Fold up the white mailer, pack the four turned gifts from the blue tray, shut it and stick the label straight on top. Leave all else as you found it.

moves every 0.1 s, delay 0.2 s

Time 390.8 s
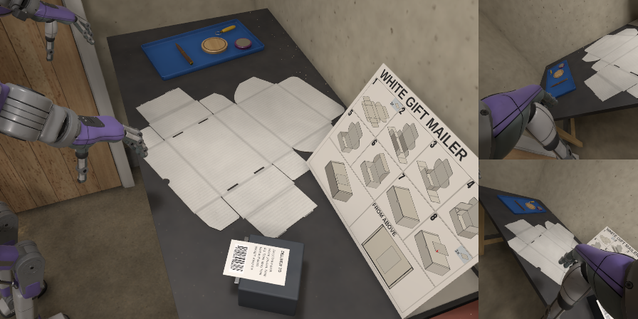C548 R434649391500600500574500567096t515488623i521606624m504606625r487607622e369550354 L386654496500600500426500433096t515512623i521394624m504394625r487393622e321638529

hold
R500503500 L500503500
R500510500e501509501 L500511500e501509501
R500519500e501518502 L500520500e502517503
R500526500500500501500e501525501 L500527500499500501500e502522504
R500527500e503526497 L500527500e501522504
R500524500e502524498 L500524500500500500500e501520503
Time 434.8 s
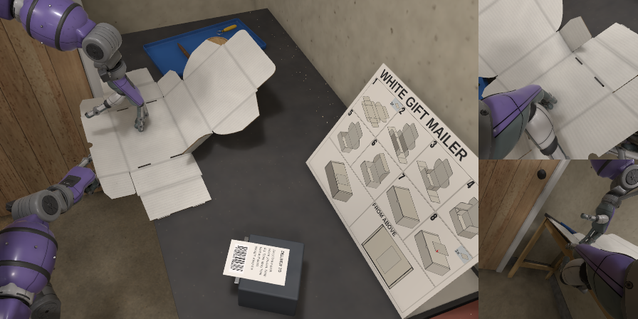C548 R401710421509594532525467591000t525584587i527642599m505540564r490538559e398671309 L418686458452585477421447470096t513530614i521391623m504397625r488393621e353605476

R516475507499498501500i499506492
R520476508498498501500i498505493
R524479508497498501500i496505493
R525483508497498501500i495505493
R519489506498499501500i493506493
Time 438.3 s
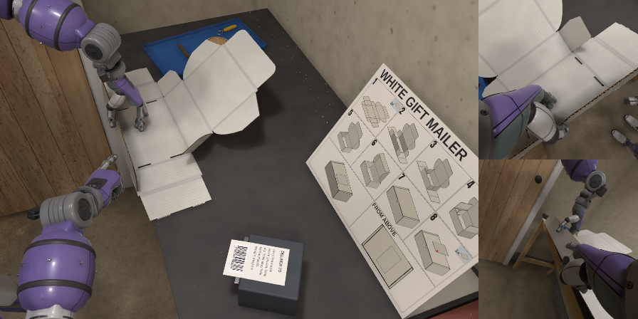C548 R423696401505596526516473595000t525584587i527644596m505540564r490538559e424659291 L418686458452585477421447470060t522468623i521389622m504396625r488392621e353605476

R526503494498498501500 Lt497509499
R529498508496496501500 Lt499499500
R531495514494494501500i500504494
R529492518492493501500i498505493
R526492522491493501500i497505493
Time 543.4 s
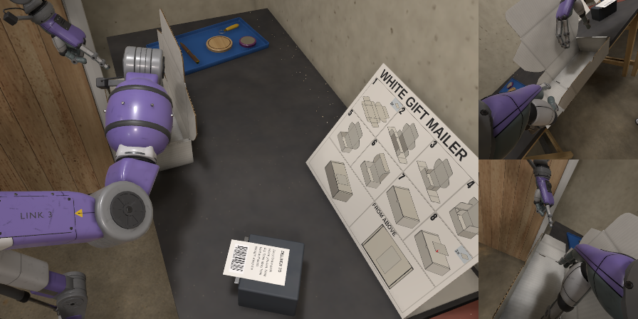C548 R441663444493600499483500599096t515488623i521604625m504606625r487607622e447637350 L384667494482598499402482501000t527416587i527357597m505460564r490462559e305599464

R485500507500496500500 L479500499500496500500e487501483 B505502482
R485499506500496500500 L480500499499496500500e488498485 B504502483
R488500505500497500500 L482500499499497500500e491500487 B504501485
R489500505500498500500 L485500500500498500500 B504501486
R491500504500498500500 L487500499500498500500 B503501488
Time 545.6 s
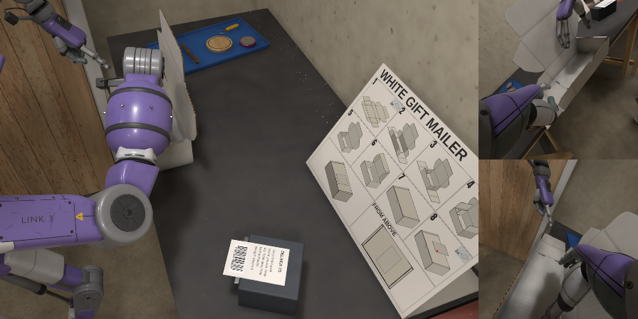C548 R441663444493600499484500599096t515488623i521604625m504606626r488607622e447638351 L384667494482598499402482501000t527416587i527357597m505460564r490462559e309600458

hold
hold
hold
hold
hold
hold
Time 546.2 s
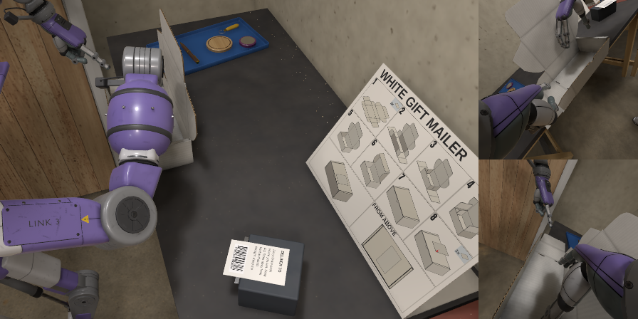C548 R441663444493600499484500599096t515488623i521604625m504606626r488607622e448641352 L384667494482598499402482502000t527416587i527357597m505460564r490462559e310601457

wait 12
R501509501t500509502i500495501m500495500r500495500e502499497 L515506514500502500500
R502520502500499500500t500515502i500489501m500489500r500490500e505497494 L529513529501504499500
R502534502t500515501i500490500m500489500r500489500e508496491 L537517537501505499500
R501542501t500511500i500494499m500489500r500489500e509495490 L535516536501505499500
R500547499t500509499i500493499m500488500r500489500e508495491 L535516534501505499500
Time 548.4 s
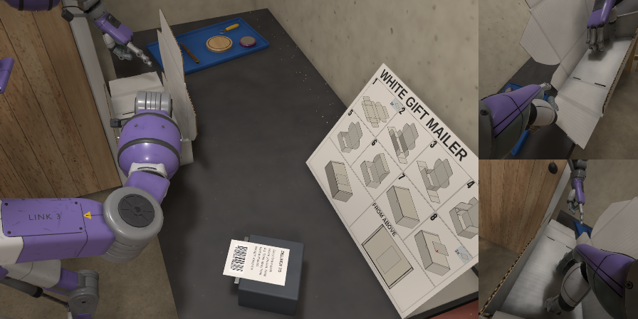C548 R442691444493600499483500599055t515512625i521582626m504582626r488583622e452638347 L411680518484599502402484516000t527416587i527357597m505460564r490462559e336607482

R500516498t501520497i500489499m500496500 L526514513501505500500
R500516498499500501500
Rt501517499i500496500
Rt501512499i500501500m500497501
Rt501508500i500504500m500498501
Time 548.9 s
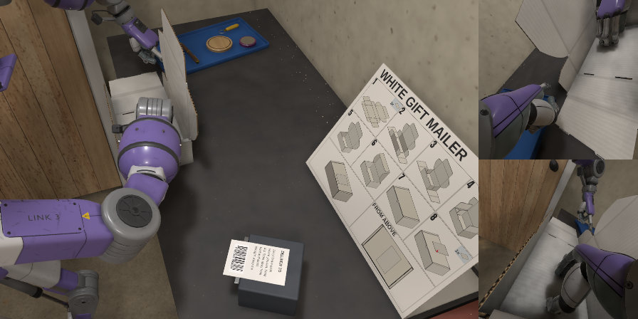C548 R442693445494600499483500599047t515514624i521572625m504580624r488581622e451640348 L425687524484599504404484525000t527416587i527357597m505460564r490462559e357606490

Rt501506500i500505500m500499501
Rt500505500 L502501502
Rt500504500i500503500 L502501503
Rt500503501m500500502
Ri500502501
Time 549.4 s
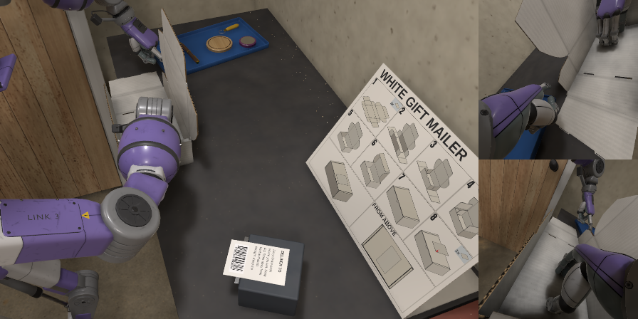C548 R442693445494600499483500599050t515513624i521577625m504579624r488581622e451640348 L425687524485599504404484524000t527416587i527357597m505460564r490462559e357606490

Rt501503501
Rt501502500m501501501
L501502495e497497500
Ri500501500 L501503485e491495498
L500504477
Rt500502501m500502501 L499503475
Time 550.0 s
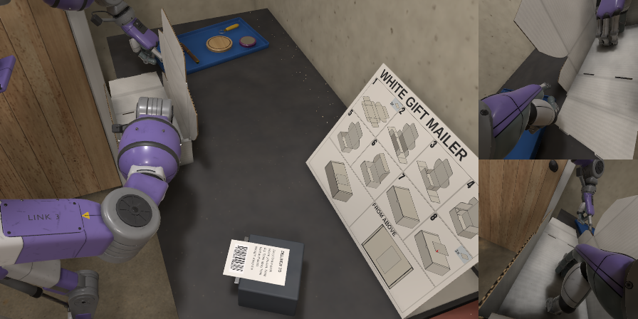C548 R442693445493600500483499599051t515512624i521578625m504578624r488581622e451640348 L425687523485599504404484524000t527416587i527357597m505460564r490462559e357605491

L494502479
L485501487500501500500
L480500491500502500500
Ri500501500 L478499490500503500500i501500499
L481498486499503500500i501500500
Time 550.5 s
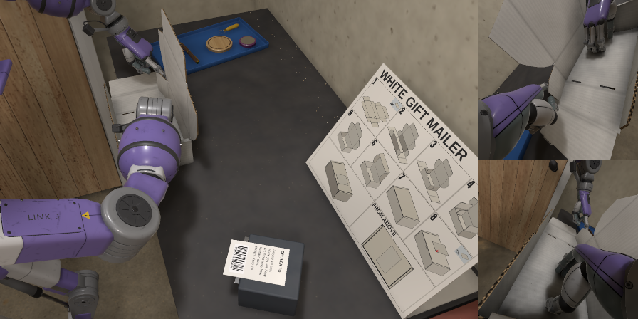C548 R442693445493600499484500599051t515513624i521579625m504578624r488581622e451640348 L421688513485599505404484525000t527416587i526357597m505460564r490462559e349605488

L485499482499503500500
L491499479499503500500
L496500478500504500500i502501502
L501500478
L506501477500503500500i503502502e498499499
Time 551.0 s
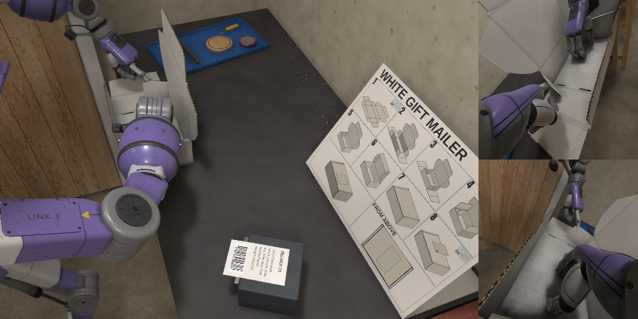C548 R442693445493600499484500599051t515513624i521579625m504579624r488581622e451640348 L413687504485599505406485529000t527416587i526356596m505460564r490462559e339604484

L511501479499503500500i503500500e504501502
L517501482499504500500i503496494e509501505
L522502486500504501500
L526501491500504500500i500495493
L522501496i498495493
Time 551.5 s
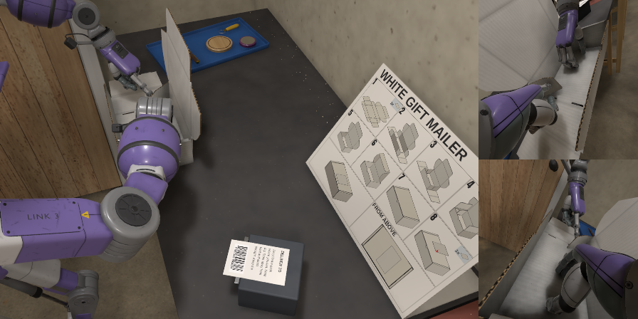C548 R442693445493600499484500599051t515513624i521579625m504579624r488581622e451640349 L417687493485599506407484535000t527416587i528356597m505460564r490462559e339603484

Li497495493
L495499504500499500500i496495493
L476498510500497500500i496495492
L468498519500495500500i498496492
L473498528500494500500i501497495e480504489
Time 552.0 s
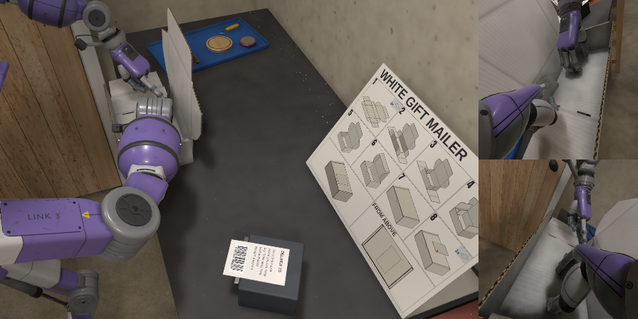C548 R442693445493600499483500599051t515513624i521579625m504579624r488581622e451640349 L421687492485599506408484536000t527416587i526351590m505460564r490462559e344603486

L477495533500491502500i503501502
L474488532500486505500i503504505
L469483526501486507500i501506508
L464484520502491509500i500506507
L459487513503498510500
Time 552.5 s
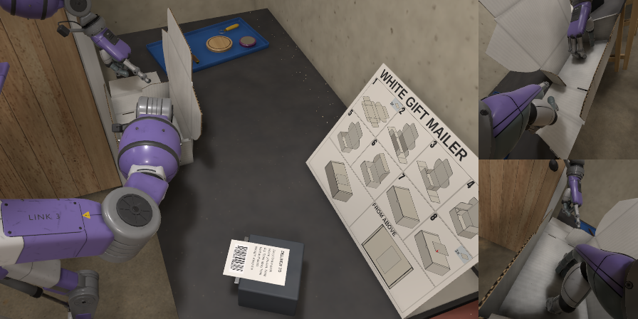C548 R442693445493600499483500599051t515513624i521579625m504579624r488581622e451640348 L406682506481598504404481520000t527416587i527352591m505460564r490462559e334603481

L453491506503504512500e480491485
L451494498502507512500
L453498491501507511500
L463503481501502509500
L479509470500496505500
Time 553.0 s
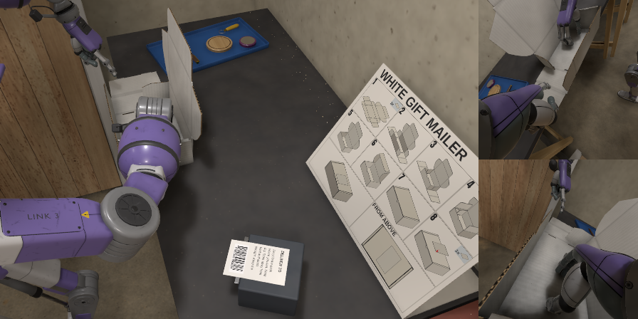C548 R442693445493600499484500599051t515513624i521579625m504579624r488581622e451640349 L382677510464593509409463520000t527416587i526357596m505460564r490462559e325598474

L495510468500494502500e488496487
L511508477
L522504492499501500500
L527502505499504500500
L529499511500505500500
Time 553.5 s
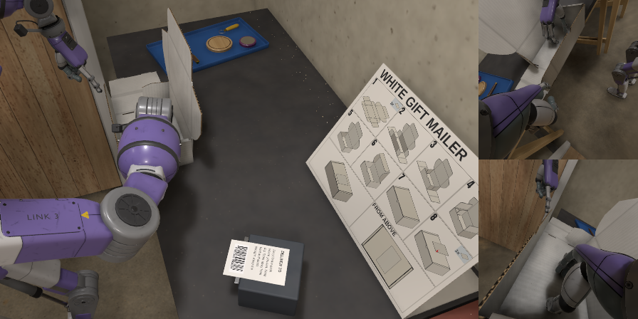C548 R442693445494600499484500599051t515513624i521579625m504579624r488581622e451640349 L377680497458590508411457516000t527416587i526357596m505460564r490462559e318594468

L531498509500507500500
L532498504500508500500i499501502e520507517
L532499498500508500500i498502503
L529500492500508499500i498502503
L525500487500508500500i499498499
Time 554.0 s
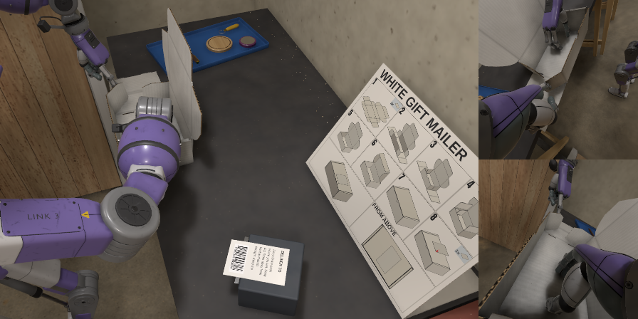C548 R442693445494600499484500599051t515513624i521579625m504579624r488581622e451640349 L392679500459590513414457527000t527416587i527359599m505460564r490462559e328596477

L521500483500508500500i500494494
L515501480500508500500i502491488
L506504480498505497500i504493491
L497507484496502492500i505495493
L489509488494499487500i506496493e474505482
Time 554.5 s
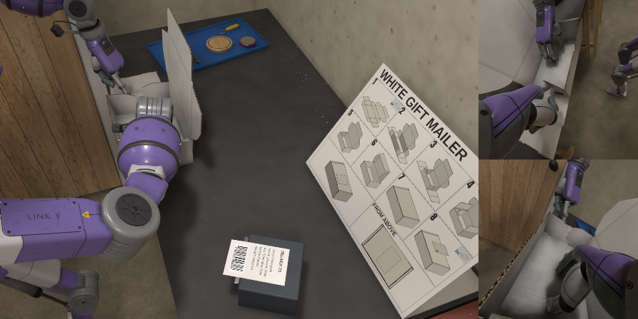C548 R442693445493600499484500599051t515513624i521579625m504579624r488581622e451640349 L402679492462591519418458538000t527416587i525355596m505460564r490462559e336596482

L486512491493497484500i505496493e467510476
L488511494493497486500i503496493e474511479
L494507497496498492500i500496493
Li497497495
Li495499499
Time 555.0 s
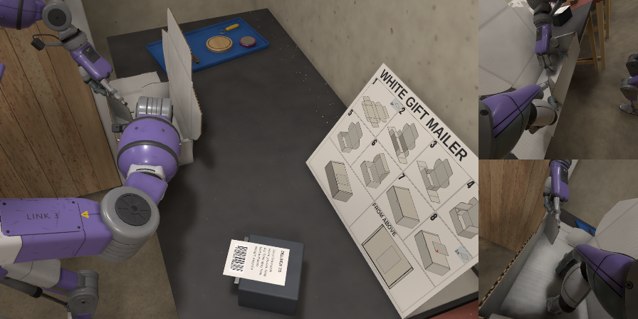C548 R442693445493600499484500599051t515513624i521579625m504579624r488581622e451640349 L398684486482598508410480539000t527416587i530350588m505460564r490462559e324599474

Li495501502
Li497504506
Li500507509
Li504509511
L497502512499500499500i508511512
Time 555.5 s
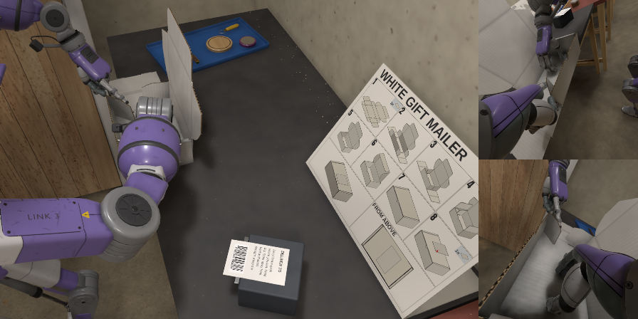C548 R442693445493600499484500599051t515513624i521579625m504579624r488581622e451640349 L398684485483598508410481538000t527416587i523351590m505460564r490462559e323600473

L492506530498498496500i510513512
L481512540497496492500i508509508
L469519538495496487500i502500500e485531482
L462524526494497484500i496492493e481542474
L464529512494497482500i494491492
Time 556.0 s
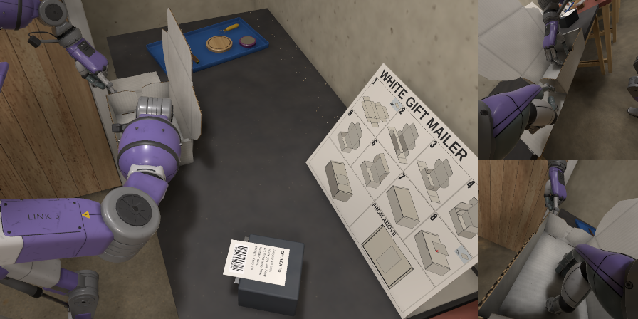C548 R442693445493600499483500599051t515513624i521579625m504579624r488581622e451640349 L393687497490599504407489536000t527416587i534367606m505460564r490462559e322603472

L470533501495496482500i495494494
L477537493495495483500i497497497
L488543491496496485500
L501551493496498488500
L515542499498500492500
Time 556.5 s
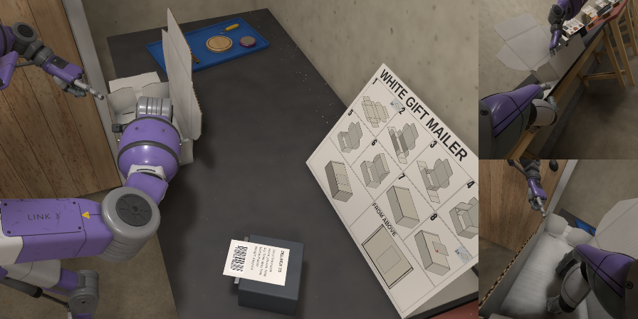C548 R442693445493600499484500599051t515513624i521579625m504579624r488581622e451640349 L378703499522597494407523528000t527416587i527357597m505460564r490462559e315625458

L523523503499500497500
L527503506500500500500
L528497507
L522493508
L511485509500501500500
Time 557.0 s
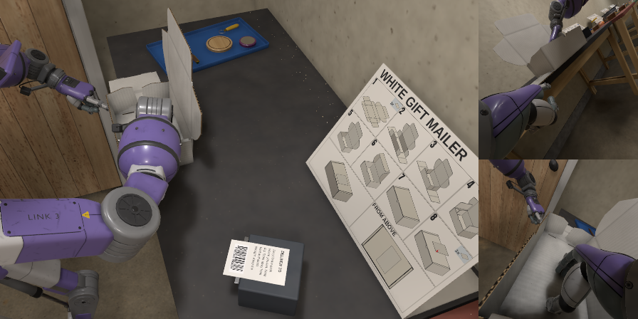C548 R442693445494600499483500599051t515513624i521579625m504579624r488581622e451640349 L387716499532594491409533527000t527416587i527357597m505460564r490462559e324641457

L502478509500502500500
L500474509500503500500i499499498
L503474506500506500500i499498496e497482511
L506475502500508501500i499496494
L510477496500510502500i500495493
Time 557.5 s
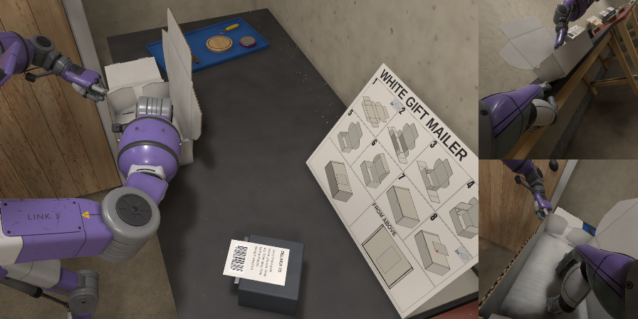C548 R442693445494600499484500599051t515513624i521579625m504579624r488581622e451640349 L391706503531595490410532530000t527416587i527358599m505460564r490462559e325638461

L512477493501511504500
L513478489502510506500i502498499
L512482485503508507500i503503504
L512484482504506509500i504505507
L510487481507503513500i504504505
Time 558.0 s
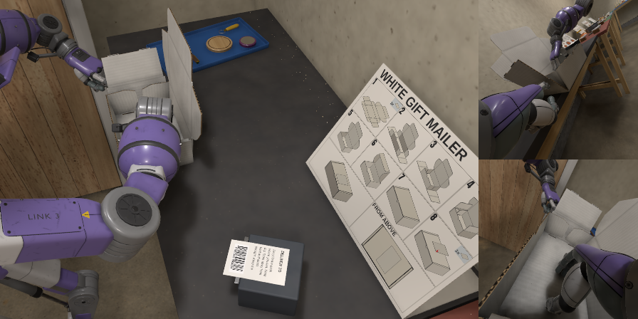C548 R442693445493600499483500599051t515513624i521579625m504578624r488581622e451640349 L396695499522597489415525546000t527416587i526356596m505460564r490462559e324628467

L507490483507501512500i505502503
L505496488i511494493
L502504499499501500500
L498511512496499493500i514494493
L491515520495497491500i514496494
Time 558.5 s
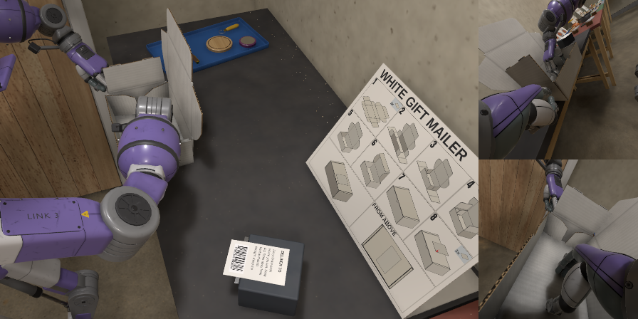C548 R442693445494600499484500599052t514511624i521577625m504577624r488581622e451640349 L398689493508600496413509548000t527416587i521366607m505460564r490462559e321617469

L481518521497495492500i511496494
L472514518499494497500i503495494
L464507514501494501500i493494493
L458499512502495504500i487493493
L455497510502496505500i488494493
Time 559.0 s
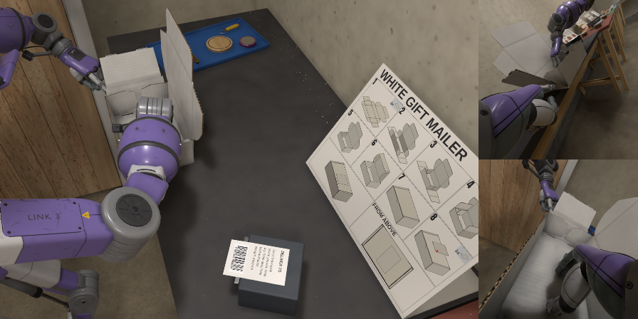C548 R442693445493600499483500599052t514511624i521578625m504577624r488581622e451640348 L390696501520598491411521540000t527416587i536361601m505460564r490462559e322625466

L466497507501497504500i497495493
L483499504i502498497
hold
Li502498497
hold
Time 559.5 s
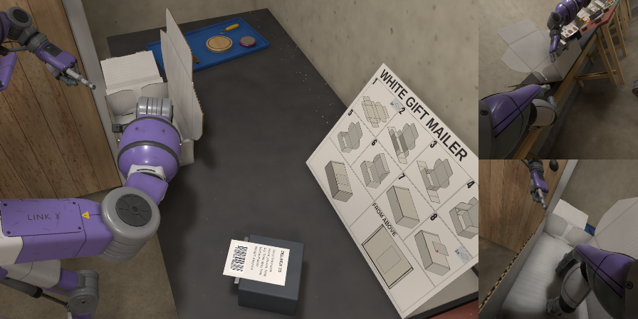C548 R442693445493600499483500599052t514511624i521578625m504577624r488581622e451640349 L373694505515599494408516536000t527416587i525356597m505460564r490462559e316622460

L503497501503503499500t492535530i497537525m500495537r500498535
L506489501508509497500t488566536i495555528m499461561r498458562
L508483501512513495500t489564531m499457554r497453556
L509481501513515494500t494543511i498531506
L509480501513515494500t498520502m500485504r500483504e496491499
L509480501513515495500m500495501r500495501e496483502
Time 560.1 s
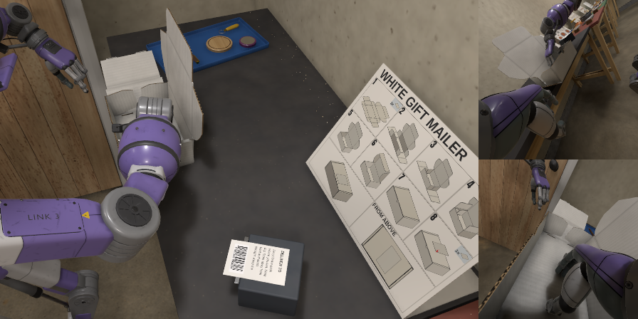C548 R442693445493600499483500599052t514511624i521577625m504577624r488581622e451640349 L375690505518598502413515547035t517469622i522405624m504432621r488434617e315621460

L509480500512514495500
L509481501512514494500t500502500
L509480501513515494500
L510480500513515494500
L510480499512514495500
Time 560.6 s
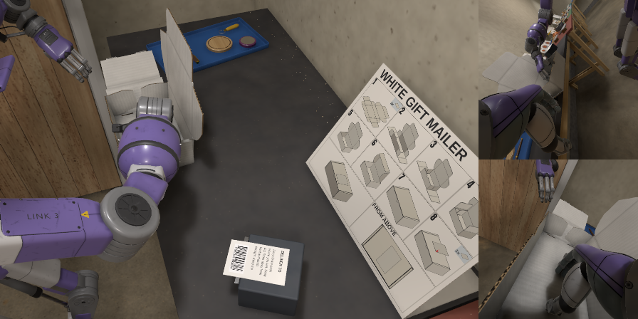C548 R442693445493600499483500599052t514511624i521578625m504577624r488581622e451639349 L380680506531593518429510570057t515489624i521417626m504417625r487417622e313616459

L510480499512514494500
L510479499513515494500
L510479499513515494500
L512481502510513497500
L516485508505511500500
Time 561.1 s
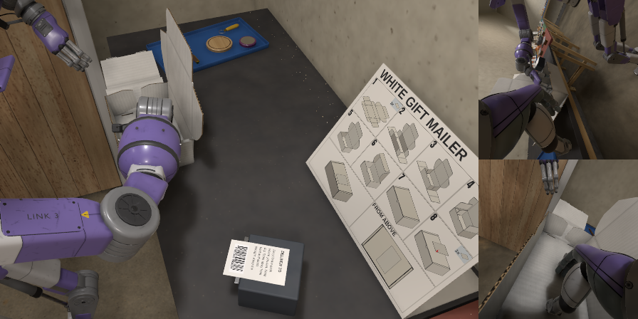C548 R442693445493600499483500599052t514511624i521577625m504577624r488581622e451640349 L385668505547584529451498587057t515489624i521417626m504417625r487417622e311615457

L522490517499507505500
L527495527492502510500
L531499533487499513500
L532501535486499515500
L533506536489499512500
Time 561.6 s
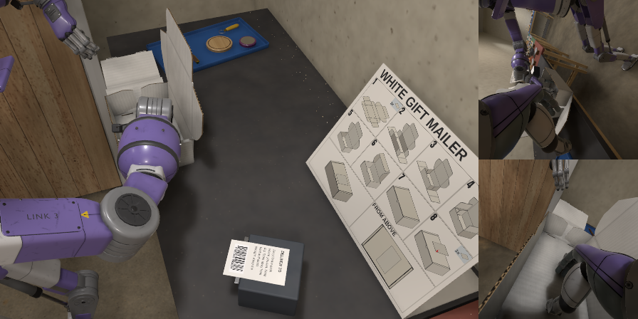C548 R442693445493600499483500599052t514511624i521578625m504577624r488581622e451640349 L394661511548584525466492594057t515489624i521417626m504417625r487417622e320611468

L537514537493499508500
L530523529
L517531516
L504528505
L499516501
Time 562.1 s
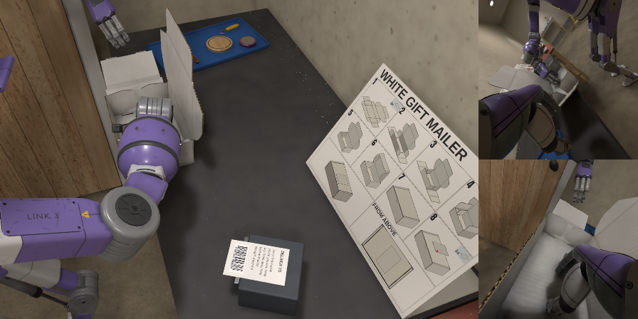C548 R442693445493600499483500599052t514511624i521577625m504577624r488581622e451640348 L410666527533594509465503594057t515489624i521417626m504417625r487417622e350605488

L500505501
L500502501501500501500
hold
hold
hold
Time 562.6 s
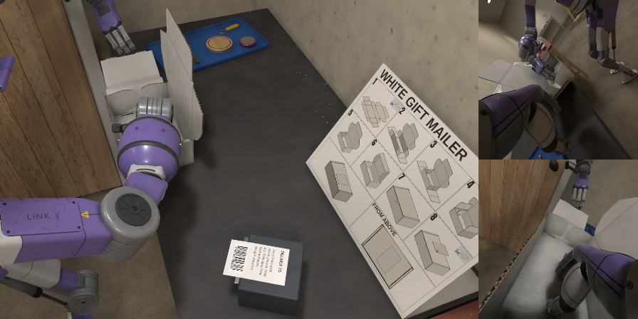C548 R442693445493600499483500599052t514511624i521578625m504577624r488581622e451639349 L411673528532594511465501594057t515489624i521417626m504417625r487417622e353605489

L506497490497500499500
L510493479495500498500
L512492473495500498500
L512493472495500498500
L514494468495501499500i500494500m500494501
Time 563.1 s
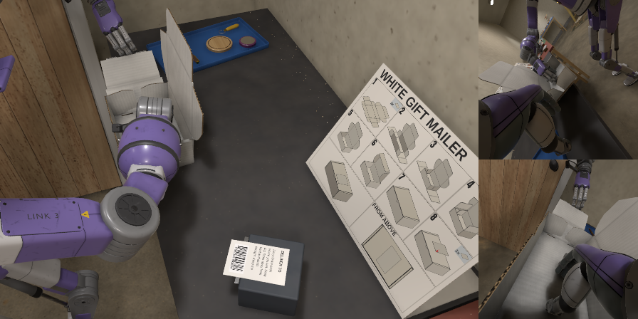C548 R442693445493600499483500599052t514511624i521577625m504577624r488581622e451639349 L413671523533594508465504593056t515489624i521418626m504419625r487417622e351606489

L514495468495500499500i501491500m500493501
L513494470495500499500m500494501
L513495471494500498500i500495500
L513498472493500497500i500498500e495507497
L511501473492500497500i500502500
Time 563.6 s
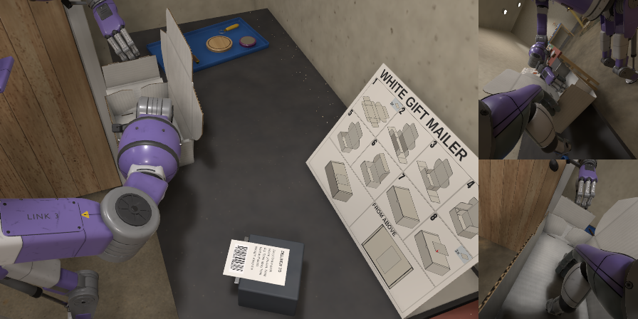C548 R442693445493600499483500599052t514511624i521578625m504577624r488581622e451640349 L418666508536593500465514593058t515489624i521416625m504417625r487417622e344606486

L511503474492500497500m501501500
L510504475492500497500
L510507477492500497500m501501500
L509510479493500497500m500502500
L509512481494501498500
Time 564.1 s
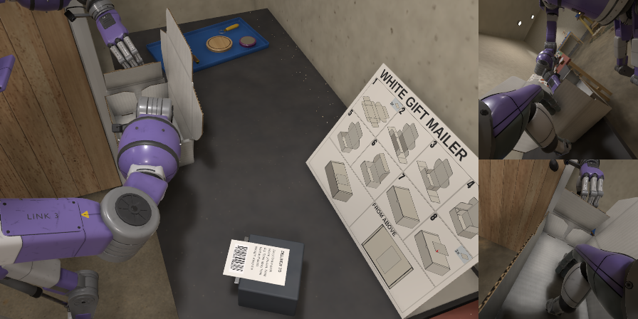C548 R442693445493600499483500599052t514511624i521578625m504577624r488581622e451639349 L424666493541591488466527590059t515490624i521417625m504415625r487417622e341608485

L508513483495500498500
L507515486497500499500i500498500
L505516489i500497500
L505517491i500496500
L504518492502500501500
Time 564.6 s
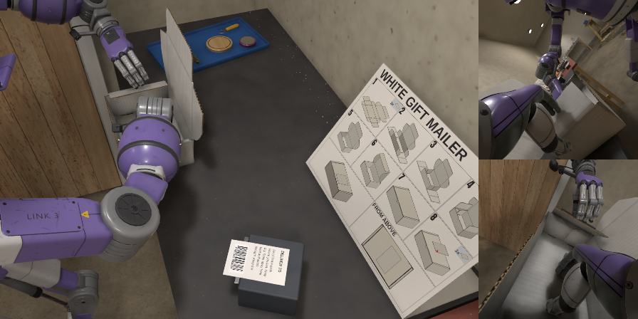C548 R442693445493600499483500599052t514511624i521578625m504577624r488581622e451639349 L428671483544587479467537587056t515490624i521420625m504417626r487417622e343610485

L504517493506500502500
L503516495511500504500
L503514496514500506500i500500501
L503513497517500507500
L502512498518500507500
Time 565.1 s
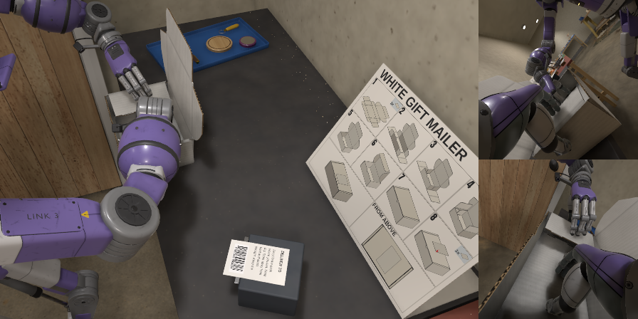C548 R442693445493600499483500599052t514511624i521578625m504577624r488581622e451639349 L429679479542590486466530589058t515490624i521415625m504417626r487417622e344610486

L502511498517500507500i501502500
L502507499511500504500
hold
hold
Li500501500
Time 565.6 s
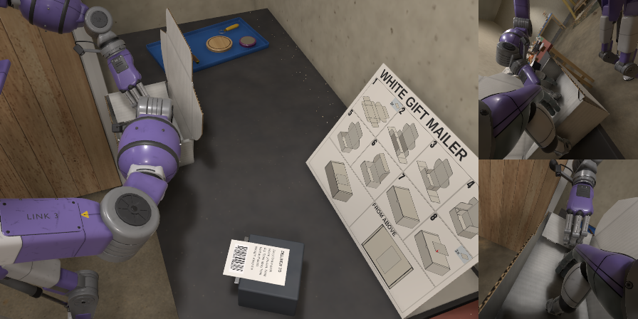C548 R442693445493600499483500599052t514511624i521578625m504577624r488581622e451639349 L430684478532594511465501594058t515490624i521416626m504417626r487417622e345604487

Lt500497500i500500499m500503500r500503500
L500502503t500495500i500499500m500505500r500505500
L499503505m500505500r500505500
L499503506t500496500m500501500r500505500
L499503506t500496500r500505500
L499503506t500496500i500500499r500505500
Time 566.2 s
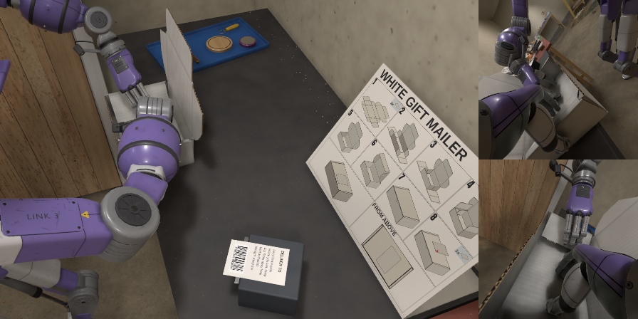C548 R442693445493600499483500599052t514511624i521578625m504577624r488581622e451639349 L429685478532594512465500594054t515486624i521415625m504419626r487421622e345604487

L499503506t500496500i500499500r500505500
L499503506t500496500m500501499r500505500
L499503506r500505500
L499503506t500497500r500501500
L499503506t500497500
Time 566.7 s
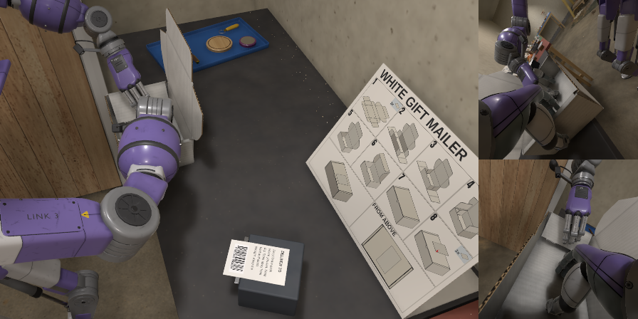C548 R442693445493600499483500599052t514511624i521578625m504577624r488581622e451639349 L429686481532594512465500594050t515480624i521413625m504418626r487427622e345605487

L499504505t500496500
L500505504m499500500
L500505504t500497500r500502499
L501505503t500497500
L501505502t500497500
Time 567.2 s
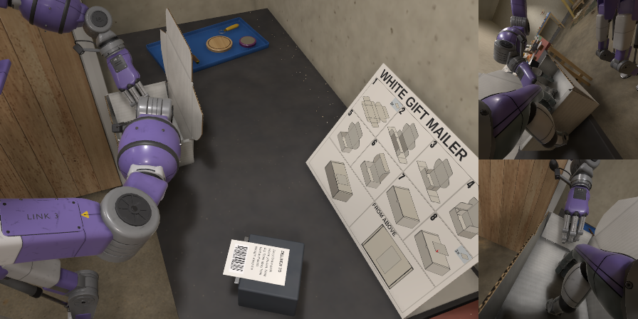C548 R442693445493600499483500599052t514511624i521578625m504577624r488581622e451639349 L428687482532594512465500594045t515476625i521413626m504418625r487425622e345605487

Lt500497500m501500500r501500500
Lt500497500
Lt499497500
Lt499497500
Lt500497500
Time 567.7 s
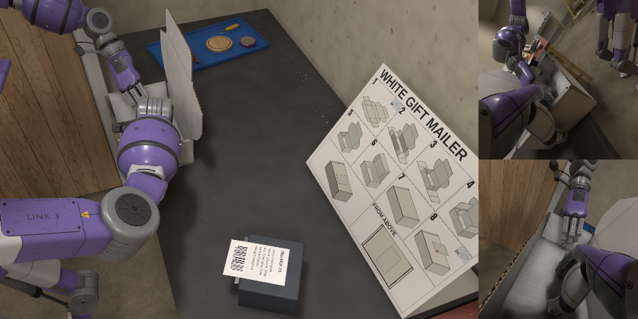C548 R442693445493600499483500599052t514511624i521578625m504577624r488581622e451639349 L428688483532594512465500594040t516471625i521413626m504418625r487425621e346605487

hold
Lt500498500
L500499502t500497500
L500495503
L500492504t500497500r500501500
L500490504t500497500r500501500
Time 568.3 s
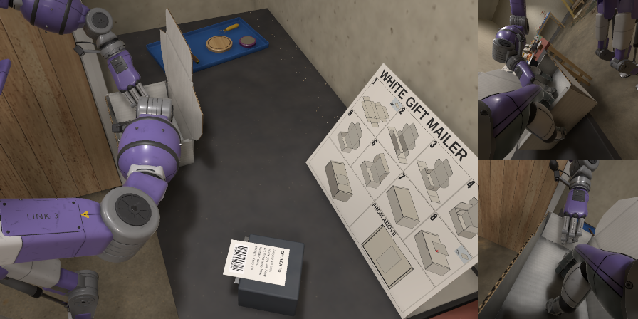C548 R442693445493600499483500599052t514511624i521578625m504577624r488581622e451639349 L428688483532594512465500594036t515467625i521413626m504418625r488424622e346605487

L500492504t500497500
L501496503t500496500i500499500m499500500
L501499502
L500500502
L500503503t500494497i500505500m500503500r500496500
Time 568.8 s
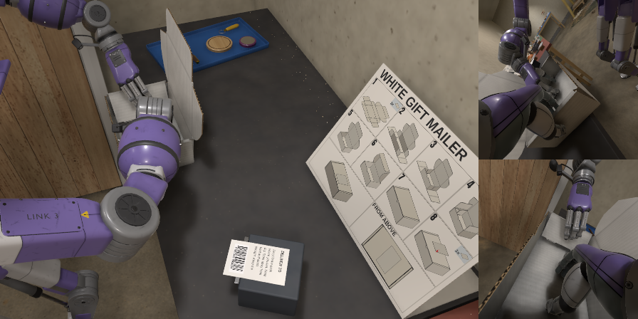C548 R442693445493600499483500599052t514511624i521578625m504577624r488581622e451639349 L427683484532594512465500594034t515463625i521412626m504417625r488424622e344604486

L500507503
L501511502i500506500m501504500r500498500
L501513500t501496499m501504500
L501511500t501496499i500503500e504504501
L500507500t501494498e501503500
